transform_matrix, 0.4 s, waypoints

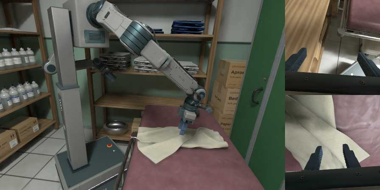R 250 -688 782, -13 17 -98, -68 -73 -4, 43. L 313 144 872, 57 -45 -68, -62 -78 0, 110. Camera -334 -1102 1199, 59 74 -33, 79 -61 2
right matrix: 0.724 -0.677 -0.129 0.250 -0.658 -0.735 0.166 -0.688 -0.207 -0.035 -0.978 0.782; gripper: 0.043
left matrix: 0.534 -0.624 0.570 0.313 -0.428 -0.781 -0.454 0.144 0.729 -0.002 -0.685 0.872; gripper: 0.110

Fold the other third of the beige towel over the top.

right matrix: 0.720 -0.679 -0.141 0.084 -0.639 -0.729 0.246 -0.695 -0.270 -0.087 -0.959 0.723; gripper: 0.046
left matrix: 0.535 -0.624 0.570 0.313 -0.428 -0.781 -0.454 0.144 0.729 -0.001 -0.685 0.872
